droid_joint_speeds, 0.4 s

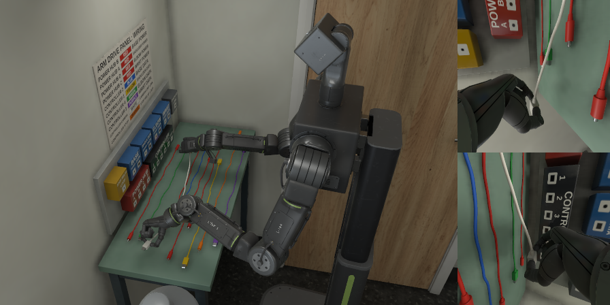R joints 17 14 -20 87 -21 -55 -12, 604 -258 920, 31 -66 -68, 91 42 0, 6, tips 13 25 91, 16 50 91, 5 37 53, -9 35 47, -18 34 43. L joints 9 12 -19 97 -31 -65 -5, 545 262 918, 19 71 -68, -97 26 0, 6, tips 14 -25 91, 15 -51 91, 5 -37 53, -8 -35 47, -18 -35 43. Torso joints 855. Base. Camera 19 1047 1975, 24 -76 -60, -95 -30 0

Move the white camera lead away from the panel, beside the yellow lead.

[-0.41, 0.09, 0.10, 0.74, -0.09, -0.43, 0.01, 1.00, 0.000, 0.000, 0.000, 0.000, 0.000, 0.000, 0.000, 0.000, 0.000, 0.000, 0.000, 0.000, 0.000, 0.000, 0.000, -0.33, -0.01, -0.02, 0.62, -0.16, -0.36, -0.05, 1.00, 0.003, -0.009, -0.004, 0.003, 0.006, -0.003, 0.000, 0.000, 0.000, -0.002, -0.002, -0.002, 0.000, 0.000, 0.000, 0.000, 0.000, 0.000, 0.000]
